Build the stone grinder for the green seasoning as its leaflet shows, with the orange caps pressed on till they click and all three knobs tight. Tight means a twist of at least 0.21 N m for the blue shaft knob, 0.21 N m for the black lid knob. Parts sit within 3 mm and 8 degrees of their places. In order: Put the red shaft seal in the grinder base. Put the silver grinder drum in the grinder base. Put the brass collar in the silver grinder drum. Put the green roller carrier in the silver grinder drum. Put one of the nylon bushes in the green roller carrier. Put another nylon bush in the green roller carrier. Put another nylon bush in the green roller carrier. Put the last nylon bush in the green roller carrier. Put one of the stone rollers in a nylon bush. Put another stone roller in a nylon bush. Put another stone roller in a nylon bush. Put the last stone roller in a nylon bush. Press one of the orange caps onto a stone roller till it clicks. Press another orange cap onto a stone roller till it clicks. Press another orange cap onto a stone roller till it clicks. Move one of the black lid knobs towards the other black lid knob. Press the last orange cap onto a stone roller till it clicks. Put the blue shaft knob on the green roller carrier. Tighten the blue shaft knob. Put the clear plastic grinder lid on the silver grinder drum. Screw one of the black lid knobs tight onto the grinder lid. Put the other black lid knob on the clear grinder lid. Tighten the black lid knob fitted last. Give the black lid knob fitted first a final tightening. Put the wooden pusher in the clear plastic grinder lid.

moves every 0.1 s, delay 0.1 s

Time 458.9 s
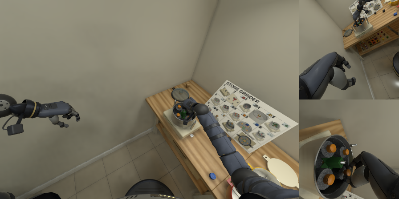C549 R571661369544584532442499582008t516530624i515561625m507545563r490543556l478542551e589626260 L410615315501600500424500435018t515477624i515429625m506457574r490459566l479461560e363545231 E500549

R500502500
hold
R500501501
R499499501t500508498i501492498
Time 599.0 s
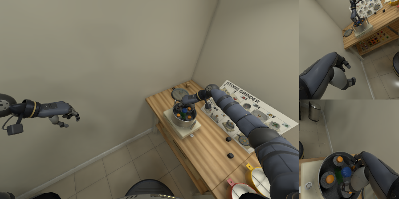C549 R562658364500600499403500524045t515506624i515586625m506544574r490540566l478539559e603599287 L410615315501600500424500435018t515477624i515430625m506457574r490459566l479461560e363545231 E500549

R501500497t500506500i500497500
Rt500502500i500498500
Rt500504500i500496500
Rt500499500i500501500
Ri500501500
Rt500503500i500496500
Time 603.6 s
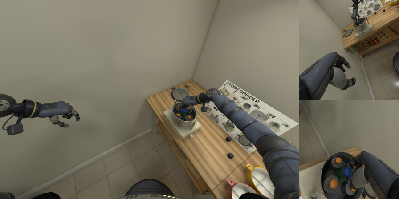C549 R562659363499600500412499548013t510527624i516565625m507545563r490543556l478542551e608601281 L410615315501600500424500435018t515477624i515430625m506457574r490459566l479461560e363545231 E500549

R502500501500503500500
R502500501500503500500
R502500501500503500500
R501500500500499500500
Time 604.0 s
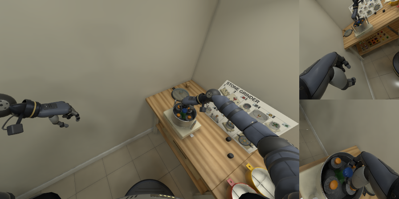C549 R562659363500600500415500552013t510527624i516565625m507545563r490543556l478542551e609601280 L410615315501600500424501435018t515477624i515430625m506457574r490459566l479461560e363545231 E500549

Rt514535485
hold
hold
hold
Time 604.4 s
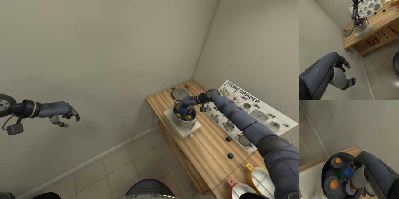C549 R561659363500600500414500551013t510527624i515565625m507545563r490543556l478542551e609601280 L410615314501600500424500435018t515477624i515430625m506457574r490459566l479461560e363545231 E500549

Rt515535485i506466484
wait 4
Rt515535485i505465484
hold
hold
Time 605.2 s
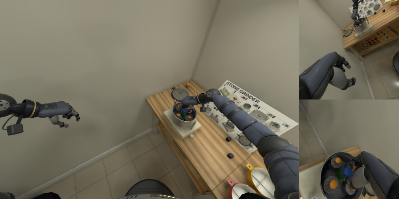C549 R562659363500600500414500551013t511527624i516565625m507545563r490543556l478542551e609601280 L410615314501600500424500435018t515477624i515430625m506457574r490459566l479461560e363545230 E500549

hold
Rt516535485i506466485
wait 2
Rt517535485
hold
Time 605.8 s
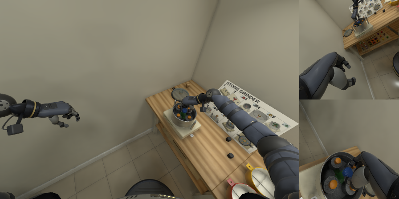C549 R561659363500600500414500550014t512527624i516566625m507545563r490543556l478542551e609601280 L410615314501600500424500435018t515477624i515430625m506457574r490459566l479461560e363545230 E500549

hold
R500500499500497500500t513527490i504474490
R500500499500493500500t505510498i501491498
R500500499500495500500t499499500i499501500
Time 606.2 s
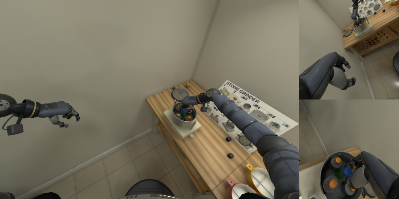C549 R562659363500600500411500545014t514526624i518566626m507545563r490543556l478542551e608601281 L410615314501600500424500435018t515477624i515430625m506457574r490459566l479461560e363545230 E500549

Rt499498500i499502500
R500500499500500500500t499497500i499503500
Rt500496500i500503500
Rt501493500i499508499m500499505r500498504l500499501
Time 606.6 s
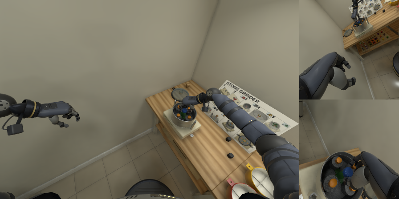C549 R562659363500600500410500544019t513523624i516570626m507545563r490543556l478542551e608601282 L410615315501600500424500435018t515477624i515430625m506457574r490459566l479461560e363545231 E500549

Rt502495500i499506499m500500506r500499503l500498505
R499500500i499503500m500500506r500498507l500499504
R499498500m499500506r500500504l500499503
R500494500r500500504l500500502
